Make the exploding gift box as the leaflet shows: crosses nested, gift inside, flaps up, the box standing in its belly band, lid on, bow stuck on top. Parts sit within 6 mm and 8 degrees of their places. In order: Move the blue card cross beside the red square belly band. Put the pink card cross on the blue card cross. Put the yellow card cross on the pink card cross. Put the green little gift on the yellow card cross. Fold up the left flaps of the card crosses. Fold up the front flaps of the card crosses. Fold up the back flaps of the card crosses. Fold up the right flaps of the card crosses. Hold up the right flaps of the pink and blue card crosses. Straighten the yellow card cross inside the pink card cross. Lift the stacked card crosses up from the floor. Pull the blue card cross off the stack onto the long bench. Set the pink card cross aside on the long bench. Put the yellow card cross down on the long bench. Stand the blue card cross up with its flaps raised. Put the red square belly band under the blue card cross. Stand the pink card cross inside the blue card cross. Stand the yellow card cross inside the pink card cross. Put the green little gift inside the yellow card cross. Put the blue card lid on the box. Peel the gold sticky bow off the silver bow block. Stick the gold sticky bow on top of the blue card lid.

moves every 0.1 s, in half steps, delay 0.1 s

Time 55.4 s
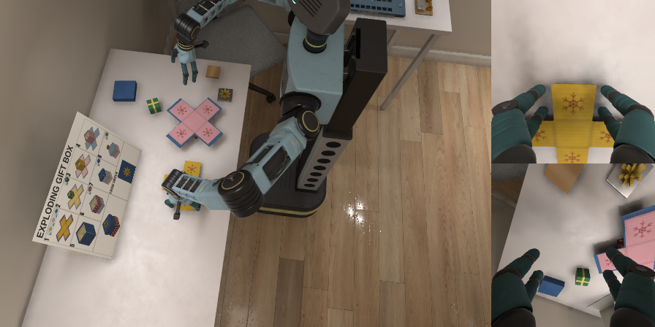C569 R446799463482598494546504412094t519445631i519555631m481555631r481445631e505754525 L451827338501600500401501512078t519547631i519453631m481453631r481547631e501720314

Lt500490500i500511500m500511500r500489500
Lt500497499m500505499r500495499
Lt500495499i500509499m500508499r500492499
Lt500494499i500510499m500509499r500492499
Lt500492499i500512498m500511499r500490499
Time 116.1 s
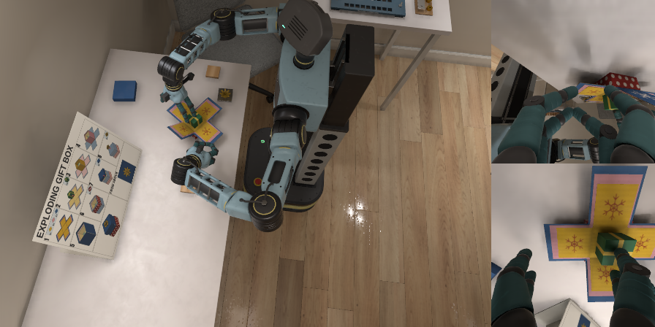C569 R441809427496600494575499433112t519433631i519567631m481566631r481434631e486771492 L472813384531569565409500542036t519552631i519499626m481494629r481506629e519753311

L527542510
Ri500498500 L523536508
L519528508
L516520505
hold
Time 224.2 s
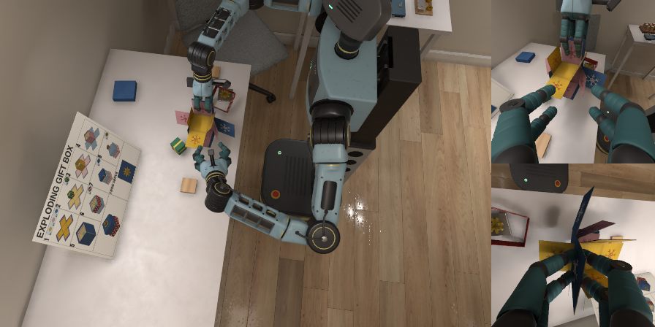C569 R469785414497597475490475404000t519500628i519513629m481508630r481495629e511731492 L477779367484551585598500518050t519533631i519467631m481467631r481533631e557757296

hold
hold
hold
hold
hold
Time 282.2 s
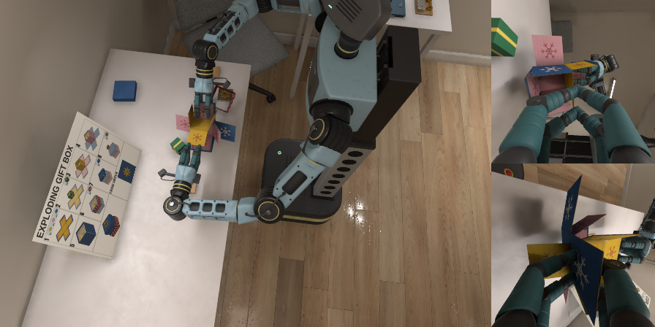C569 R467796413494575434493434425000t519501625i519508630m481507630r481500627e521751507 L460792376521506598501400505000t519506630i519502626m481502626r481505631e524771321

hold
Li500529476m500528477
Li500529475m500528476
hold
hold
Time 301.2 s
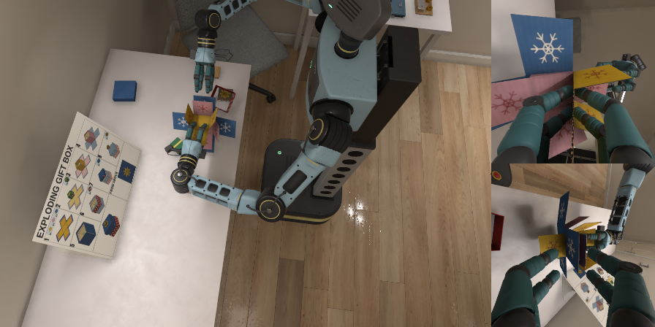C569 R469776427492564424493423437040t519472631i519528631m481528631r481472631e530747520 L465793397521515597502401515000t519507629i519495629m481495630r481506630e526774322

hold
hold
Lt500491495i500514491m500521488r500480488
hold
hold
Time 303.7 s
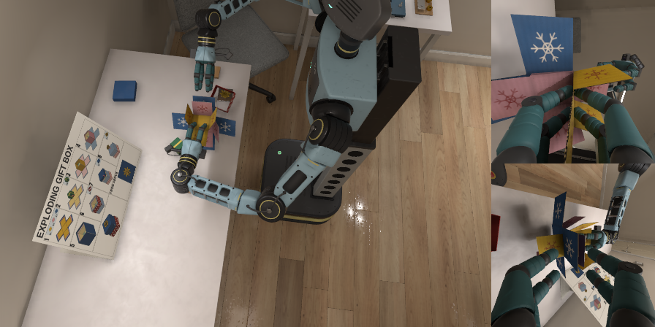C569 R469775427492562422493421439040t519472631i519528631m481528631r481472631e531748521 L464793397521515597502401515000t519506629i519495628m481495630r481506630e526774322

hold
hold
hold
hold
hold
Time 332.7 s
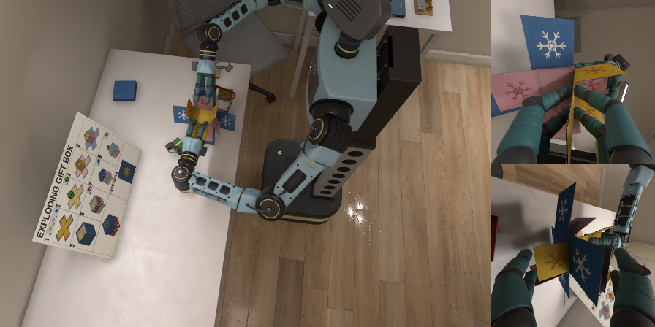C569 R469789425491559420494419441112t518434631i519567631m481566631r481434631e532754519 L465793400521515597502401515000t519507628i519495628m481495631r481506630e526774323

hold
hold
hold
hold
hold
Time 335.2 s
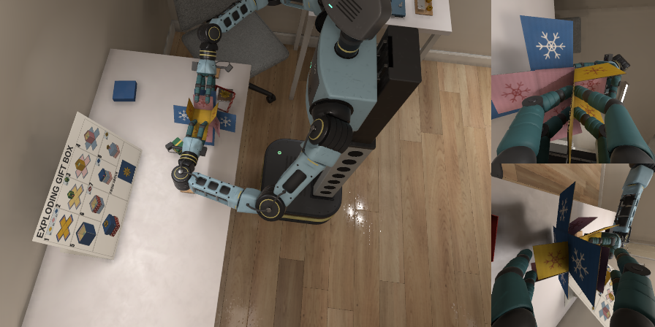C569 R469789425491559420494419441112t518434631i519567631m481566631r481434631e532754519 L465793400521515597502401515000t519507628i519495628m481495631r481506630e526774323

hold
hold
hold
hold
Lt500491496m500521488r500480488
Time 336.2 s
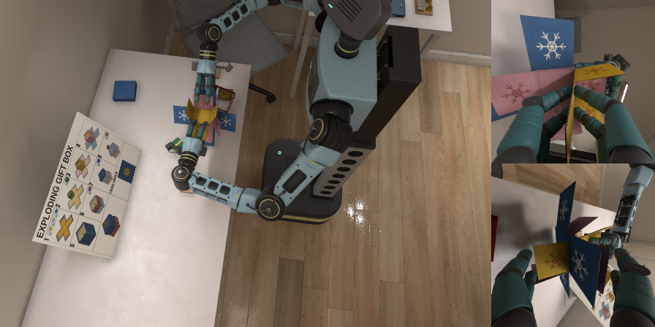C569 R469789425491559420494419441112t518434631i519567631m481566631r481434631e532754519 L465793400521515597502401515000t519507629i519495629m481495631r481506630e526774323

hold
hold
hold
hold
hold
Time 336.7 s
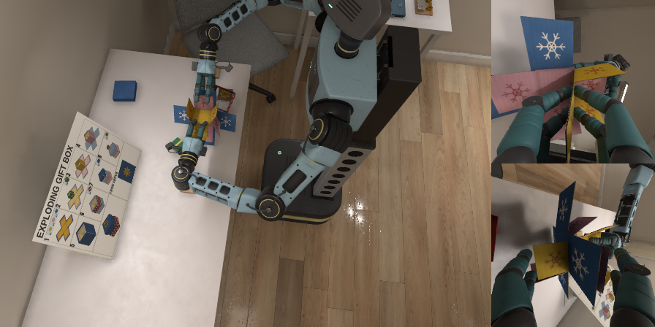C569 R469789425491559420494419441112t518434631i519567631m481566631r481434631e532754519 L465793400521515597502401515000t519507629i519495629m481495631r481506630e526774323

hold
hold
hold
hold
hold
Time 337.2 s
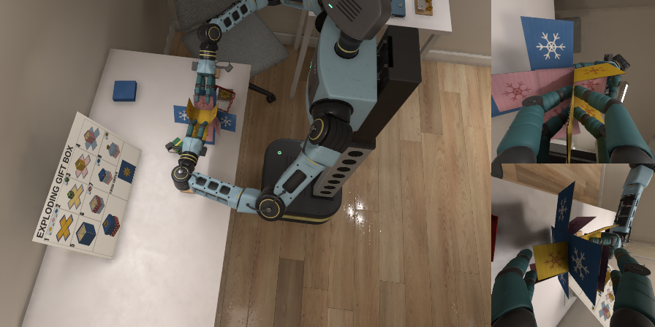C569 R469789425491559420494419441112t518434631i519567631m481566631r481434631e532754519 L465793400521515597502401515000t519507629i519495629m481495631r481506630e526774323

hold
hold
hold
hold
hold
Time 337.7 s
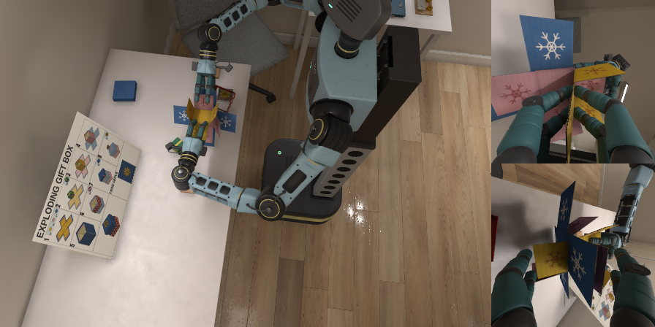C569 R469789425491559420494419441112t518434631i519567631m481566631r481434631e532754519 L465793400521515597502401515000t519507629i519495629m481495631r481506630e526774323

hold
hold
hold
hold
hold
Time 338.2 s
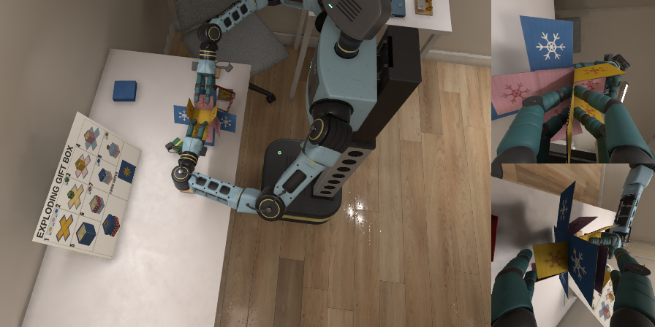C569 R469789425491559420494419441112t518434631i519567631m481566631r481434631e532754519 L465793400521515597502401515000t519507629i519495629m481495631r481506630e526774323

hold
hold
hold
hold
hold
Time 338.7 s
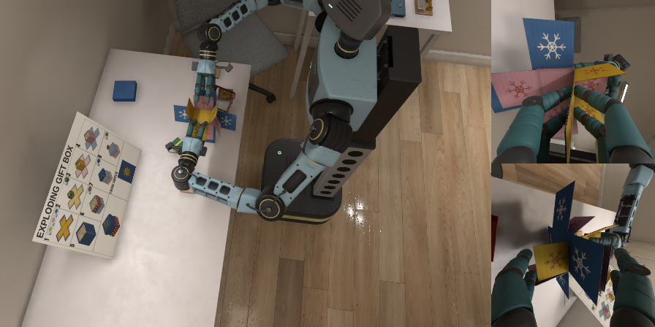C569 R469789425491559420494419441112t518434631i519567631m481566631r481434631e532754519 L465793400521515597502401515000t519507629i519495629m481495631r481506630e526774323

hold
hold
hold
hold
hold
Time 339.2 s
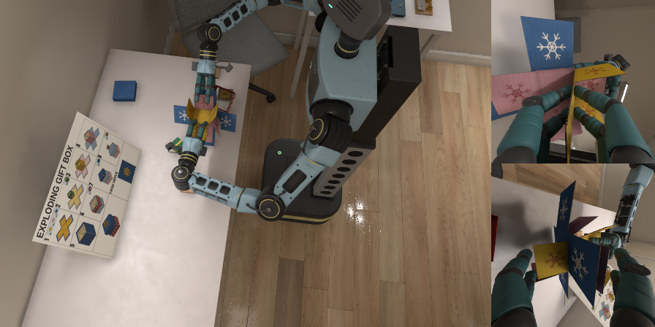C569 R469789425491559420494419441112t518434631i519567631m481566631r481434631e532754519 L465793400521515597502401515000t519507629i519495629m481495631r481506630e526774323

hold
R503492509
R507486519
R507476533
R506468542
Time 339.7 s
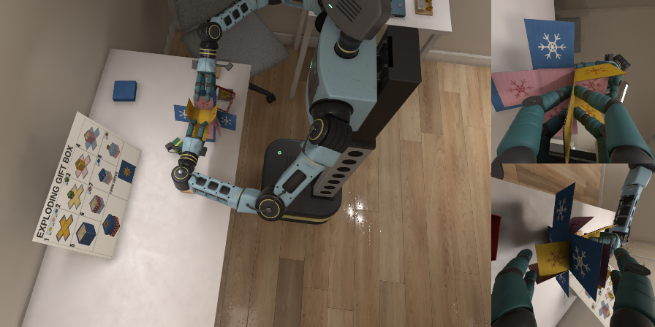C569 R469788426491559420494419441112t518434631i519567631m481566631r481434631e533754520 L465793400521515597502401515000t519507629i519495629m481495631r481506630e526774323

R506464545
R507466540
R505472532
R504480524
R503490514
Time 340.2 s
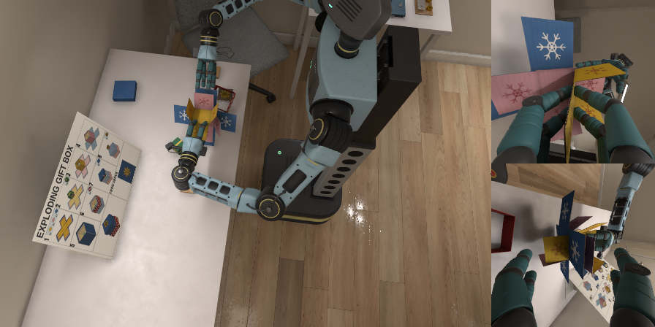C569 R470782434491559420494419441112t518434631i519567631m481566631r481434631e536751524 L465793400521515597502401515000t519507629i519495629m481495631r481506630e526774323

Li500514492r500481489
hold
hold
hold
hold
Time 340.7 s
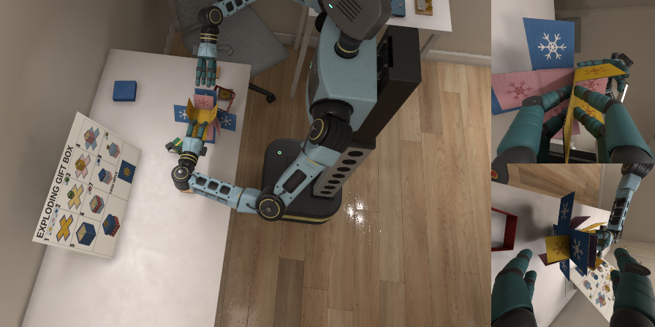C569 R470781436491559420494419441112t518434631i519567631m481566631r481434631e537751525 L465793400521515597502401515000t519507629i519495629m481495631r481506630e526774323

R503498502494500501500 L503496499
R503498507487500501500 L503490499
R503500509479500503500e517516507 L503484499
R504502512472500503500 L503478499
R504500512469500504500 L503476499
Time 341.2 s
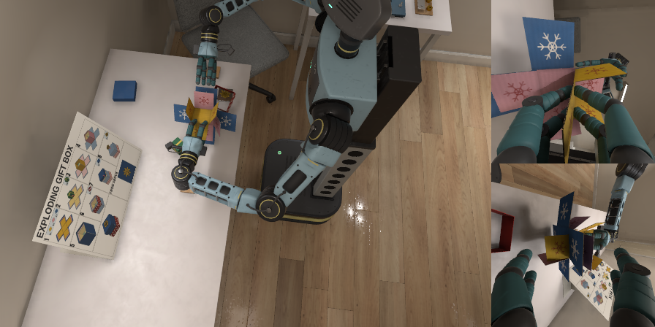C569 R470781437491553415495415448112t518434631i519567631m481566631r481434631e539752526 L465792400521516597502401516000t519507629i519495629m481495631r481506630e526774323

R505500515467500502500 L501474498
R505500515466500504500 L503474499
R505502515466500504500 L503474499
R505502515466500504500 L503474499
R506502513466502504500 L500474500
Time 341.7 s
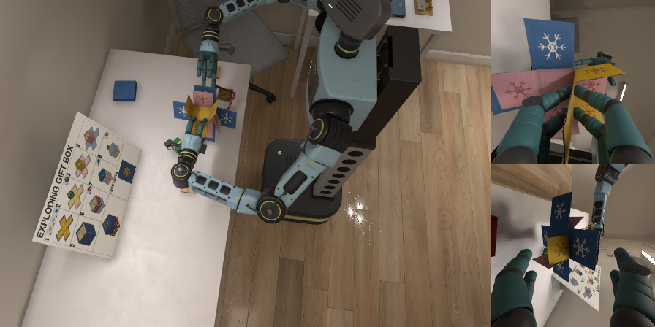C569 R471781439490532406497405469112t518434631i519566631m481566631r481434631e544758526 L465787400521516597502401516000t519507629i519495629m481495631r481506630e526773321

R506500513466502504500 L500474500
R504500512466500504500 L501474498
R504500512466500504500 L503474499
R504502512467500502500 L503476499
R505502510470500502500 L503478499
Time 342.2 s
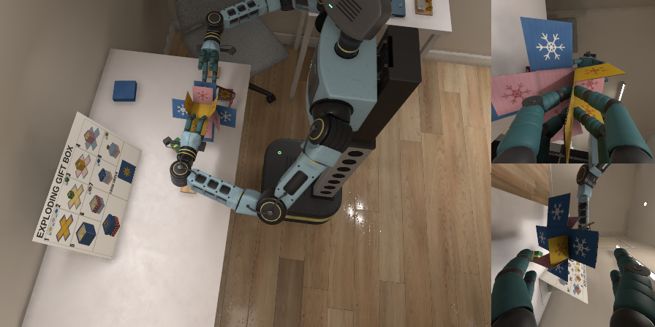C569 R471780442490508401499400492112t518434631i519566631m481566631r481434631e548766524 L465782400521516597502401516000t519507629i519495629m481495631r481506630e526772320

R503502509475500502500 L503480499
R504500505479500503500e508532474 L503482499
R502498504484500502500
R503500502 L503492499
Lt500492497m500522487
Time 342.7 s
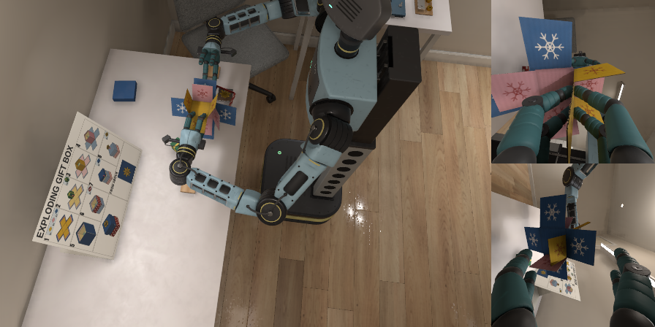C569 R471780443490492401501400508112t518434631i519566631m481566631r481434631e550773519 L465779400521516597502401516000t519507629i519495629m481495631r481506630e526771319

hold
hold
hold
hold
R503498499
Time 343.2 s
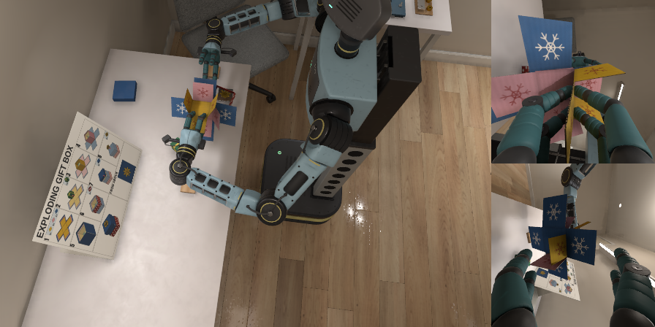C569 R471781443490491401501400509112t518434631i519566631m481566631r481434631e551773518 L465778399521516597502401515000t519507629i519495629m481495631r481506630e526771319

L501500498
hold
hold
hold
hold
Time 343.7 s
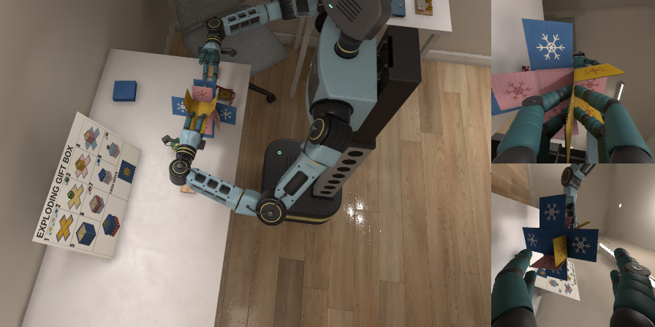C569 R472780443490491401501400509112t518434631i519566631m481566631r481434631e551773519 L465778399521515597502401515000t519507629i519495629m481495631r481506630e526771319

hold
Lt500488494i500518489m500526483r500478486
Lt500481489i500527480m500534473r500469477
Lt500481488i500529479m500536471r500467475
hold
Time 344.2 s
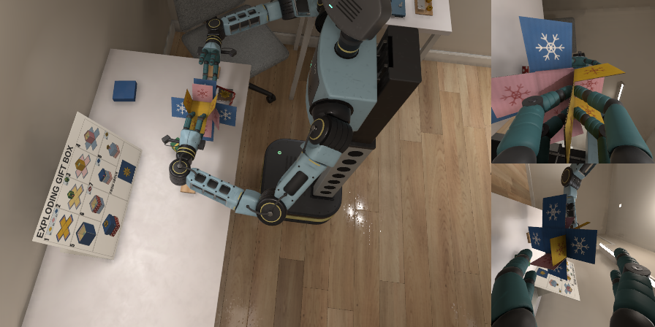C569 R472780443490491401501400509112t518434631i519566631m481566631r481434631e551773519 L465778399521515597502401515000t519506629i519495628m481496630r481506629e526771319

hold
hold
hold
hold
hold
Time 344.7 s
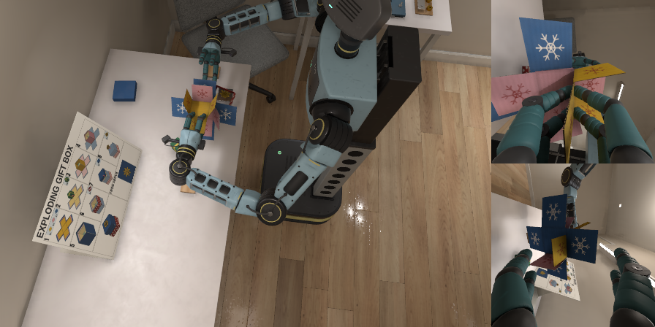C569 R472780443490491401501400509112t518434631i519566631m481566631r481434631e551773519 L465778399521516597502401515000t519506628i519495628m481496630r481506629e526771319

hold
hold
hold
hold
hold
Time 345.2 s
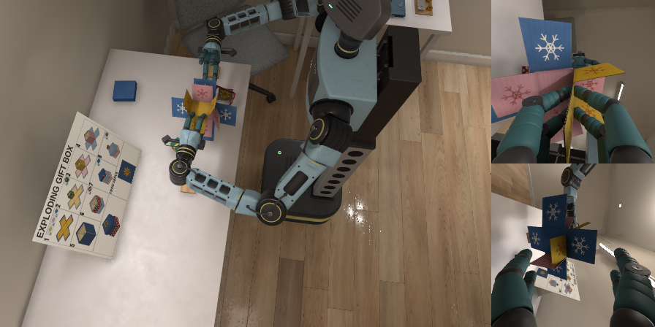C569 R472780443490491401501400509112t518434631i519566631m481566631r481434631e551773519 L465778399521516597502401515000t519506628i519495628m481496630r481506629e526771319

hold
hold
hold
hold
hold
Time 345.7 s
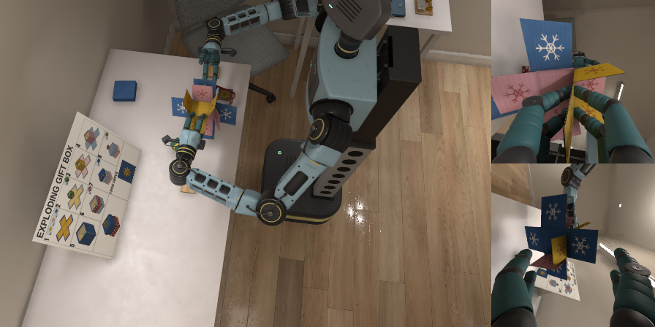C569 R472780443490491401501400509112t518434631i519566631m481566631r481434631e551773519 L465778399521516597502401515000t519506628i519495628m481496630r481506629e526771319

hold
hold
hold
hold
hold
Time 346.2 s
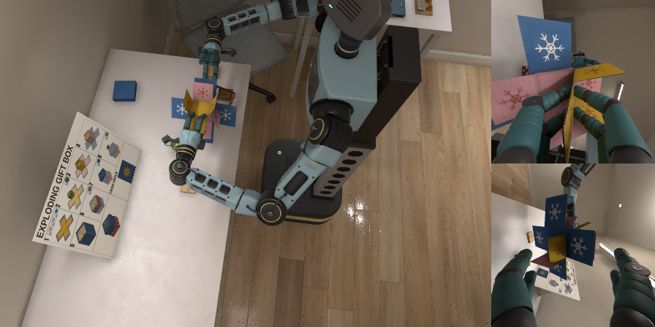C569 R472780443490491401501400509112t518434631i519566631m481566631r481434631e551773519 L465778399521516597502401515000t519506628i519495628m481496630r481506629e526771319

hold
hold
hold
hold
hold
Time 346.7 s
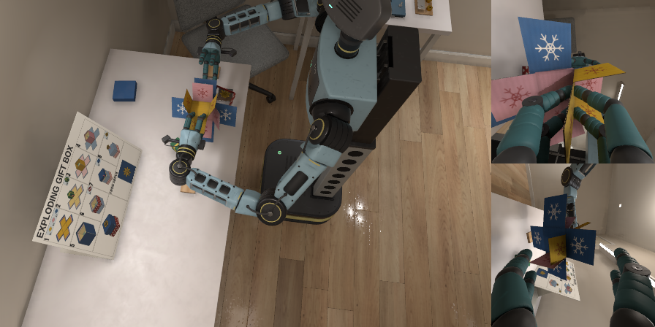C569 R472780443490491401501400509112t518434631i519566631m481566631r481434631e551773519 L465778399521516597502401515000t519506628i519495628m481496630r481506629e526771319

hold
hold
hold
hold
hold
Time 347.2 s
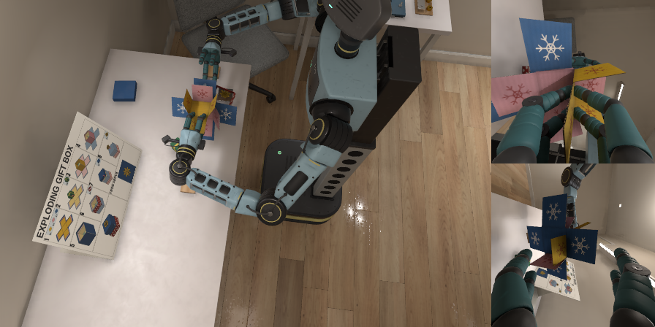C569 R472780443490491401501400509112t518434631i519566631m481566631r481434631e551773519 L465778399521516597502401515000t519506628i519495628m481496630r481506629e526771319

hold
hold
hold
Li500529478
hold
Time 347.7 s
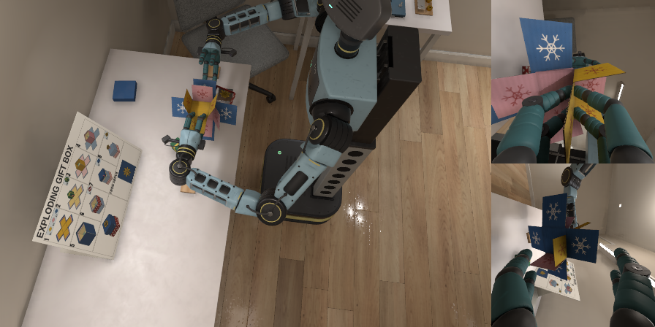C569 R472780443490491401501400509112t518434631i519566631m481566631r481434631e551773519 L465778399521515597502401515000t519506628i519495628m481496630r481506629e526771319

hold
hold
hold
hold
hold
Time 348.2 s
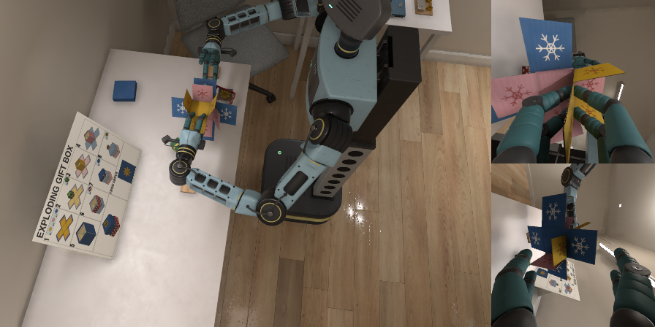C569 R472780443490491401501400509112t518434631i519566631m481566631r481434631e551773519 L465778399521516597502401515000t519506628i519495628m481496630r481506629e526771319

hold
hold
hold
hold
hold
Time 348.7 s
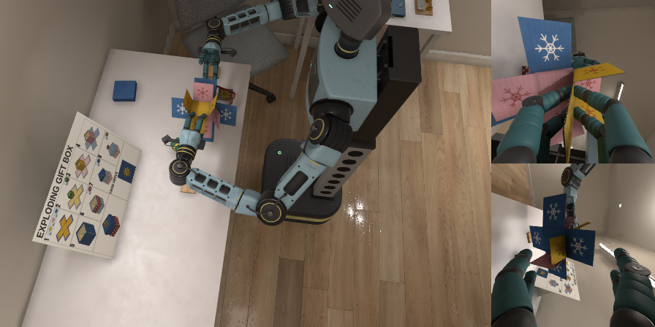C569 R472780443490491401501400509112t518434631i519566631m481566631r481434631e551773519 L465778399521516597502401515000t519506628i519495628m481496630r481506629e526771319

hold
hold
hold
hold
hold
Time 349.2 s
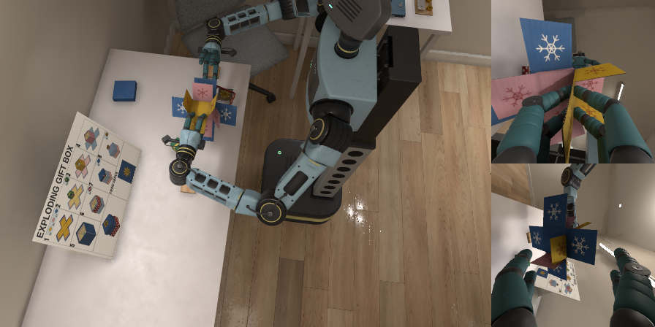C569 R472780443490491401501400509112t518434631i519566631m481566631r481434631e551773519 L465778399521516597502401515000t519505628i519495628m481496630r481506629e526771319

hold
hold
hold
hold
Lt500483490
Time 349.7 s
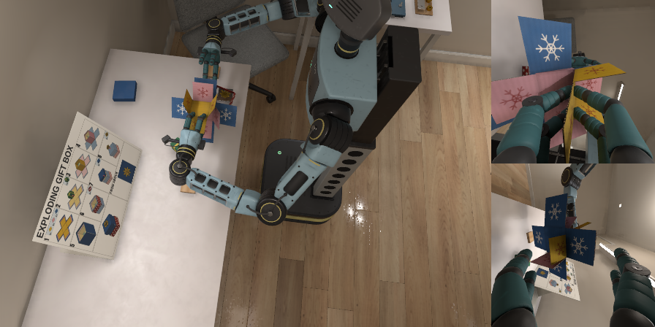C569 R472780443490491401501400509112t518434631i519566631m481566631r481434631e551773519 L465778399521515597502401515000t519505628i519495628m481496630r481506629e526771319

hold
hold
hold
hold
hold
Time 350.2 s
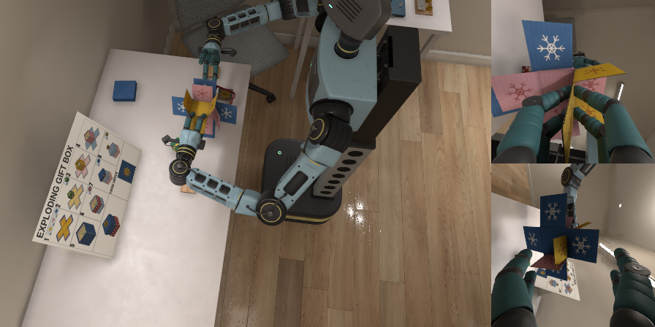C569 R472780443490491401501400509112t518434631i519566631m481566631r481434631e551773519 L465778399521516597502401515000t519506628i519495628m481496630r481506629e526771319

hold
hold
hold
hold
hold
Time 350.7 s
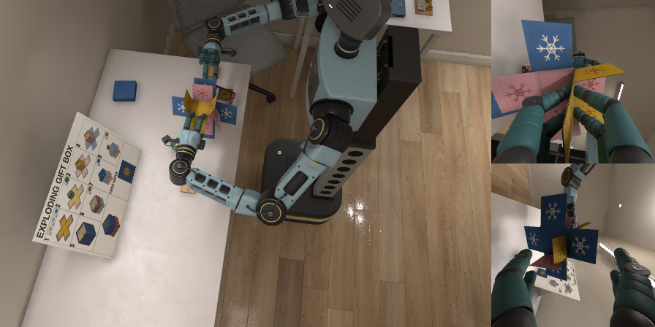C569 R472780443490491401501400509112t518434631i519566631m481566631r481434631e551773519 L465778399521516597502401515000t519506628i519495628m481496630r481506629e526771319

hold
hold
hold
hold
hold
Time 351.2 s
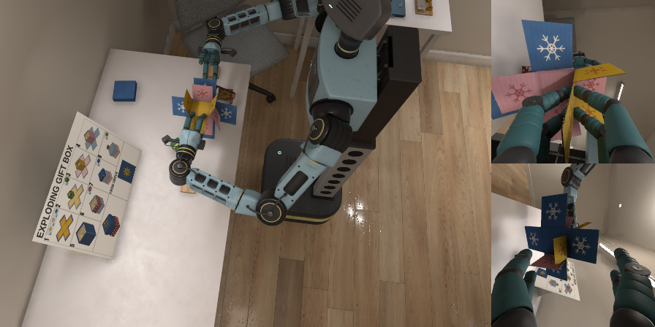C569 R472780443490491401501400509112t518434631i519566631m481566631r481434631e551773519 L465778399521516597502401515000t519506628i519495628m481496630r481506629e526771319

hold
hold
hold
hold
hold
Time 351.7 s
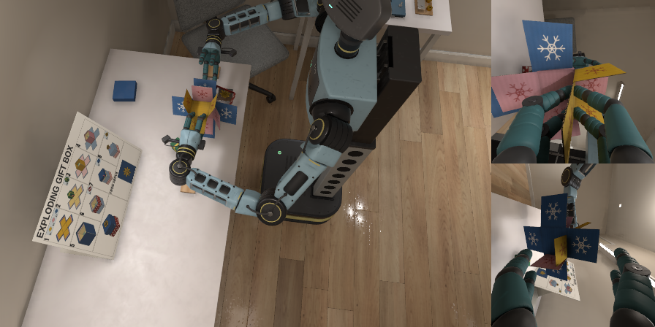C569 R472780443490491401501400509112t518434631i519566631m481566631r481434631e551773519 L465778399521516597502401515000t519506628i519495628m481496630r481506629e526771319

hold
hold
hold
hold
hold
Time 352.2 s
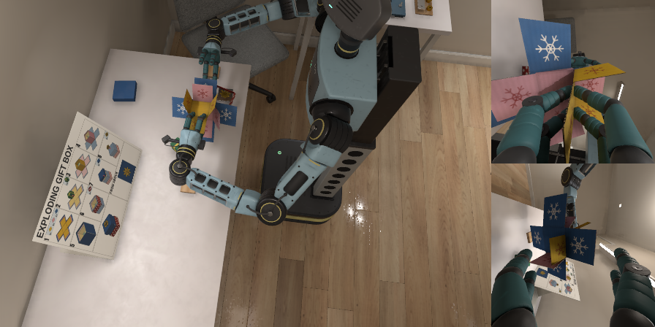C569 R472780443490491401501400509112t518434631i519566631m481566631r481434631e551773519 L465778399521515597502401515000t519506628i519495628m481496630r481506629e526771319

hold
hold
hold
hold
Li500530477m500536471
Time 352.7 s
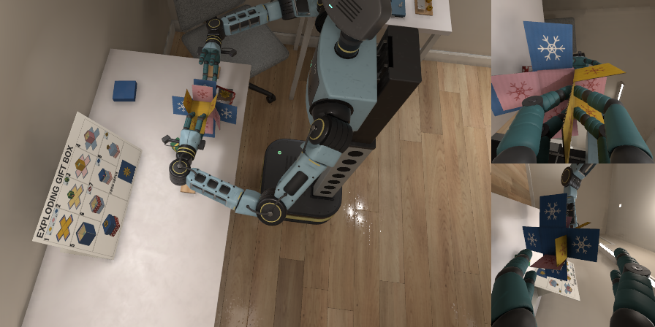C569 R472780443490491401501400509112t518434631i519566631m481566631r481434631e551773519 L465778399521516597502401515000t519506628i519495628m481496630r481506629e526771319

hold
hold
hold
hold
hold
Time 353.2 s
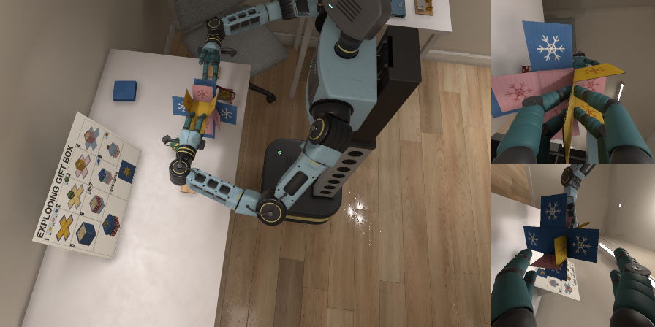C569 R472780443490491401501400509112t518434631i519566631m481566631r481434631e551773519 L465778399521516597502401515000t519506628i519495628m481496630r481506630e526771319

hold
hold
hold
hold
hold
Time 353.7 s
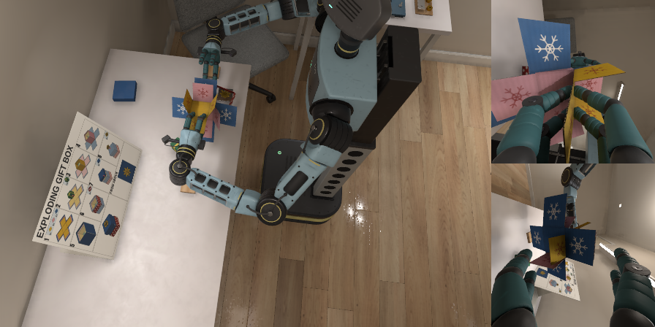C569 R472780443490491401501400509112t518434631i519566631m481566631r481434631e551773519 L465778399521516597502401515000t519506628i519495628m481496630r481506630e526771319

hold
hold
hold
hold
hold
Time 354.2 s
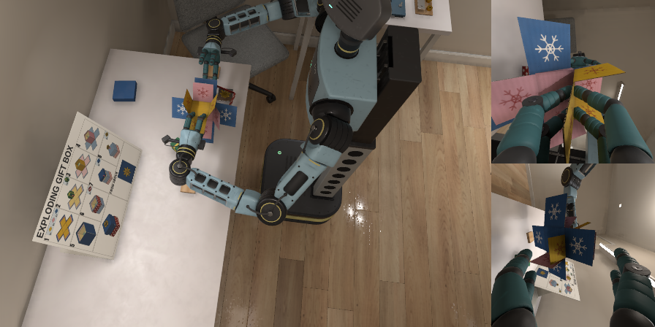C569 R472780443490491401501400509112t518434631i519566631m481566631r481434631e551773519 L465778399521515597502401515000t519506628i519495628m481496630r481506630e526771319

hold
hold
hold
hold
hold
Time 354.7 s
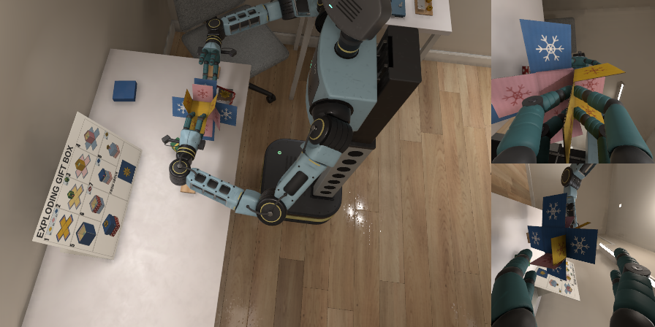C569 R472780443490491401501400509112t518434631i519566631m481566631r481434631e551773519 L465778399521516597502401515000t519506628i519495628m481496630r481506630e526771319

hold
hold
hold
hold
hold
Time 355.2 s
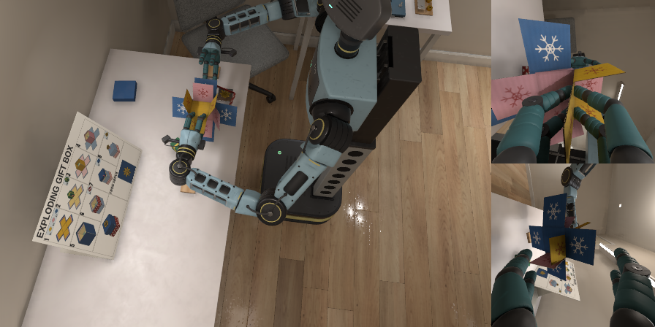C569 R472780443490491401501400509112t518434631i519566631m481566631r481434631e551773519 L465778399521516597502401515000t519506628i519495628m481496630r481506630e526771319

hold
hold
hold
hold
hold
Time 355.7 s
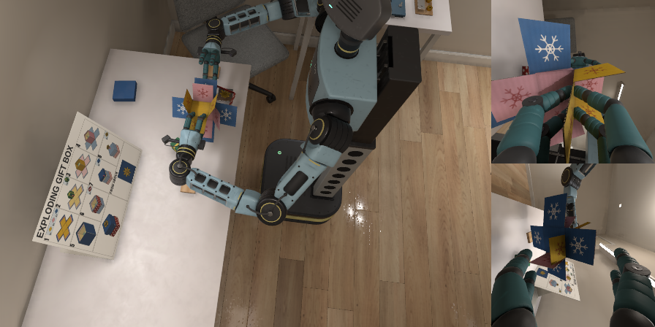C569 R472780443490491401501400509112t518434631i519566631m481566631r481434631e551773519 L465778399521516597502401515000t519506628i519495628m481496630r481506630e526771319

hold
hold
hold
hold
hold
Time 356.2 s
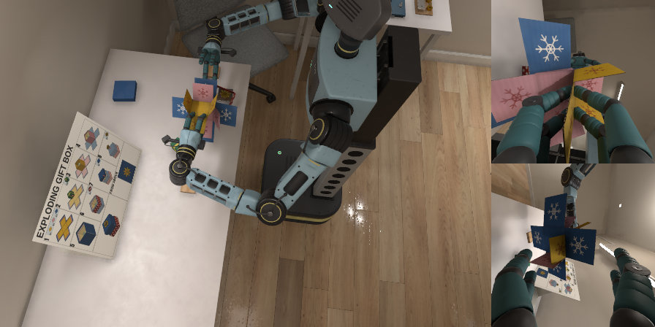C569 R472780443490491401501400509112t518434631i519566631m481566631r481434631e551773519 L465778399521515597502401515000t519506628i519495628m481496630r481506630e526771319

hold
hold
hold
hold
hold
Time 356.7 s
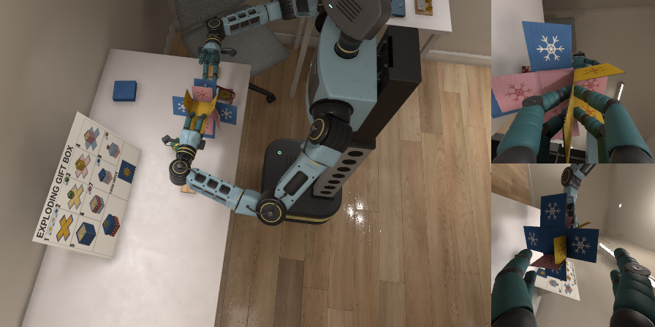C569 R472780443490491401501400509112t518434631i519566631m481566631r481434631e551773519 L465778399521516597502401515000t519506628i519495628m481496630r481506630e526771319

hold
Lt500484491i500530476
hold
hold
hold
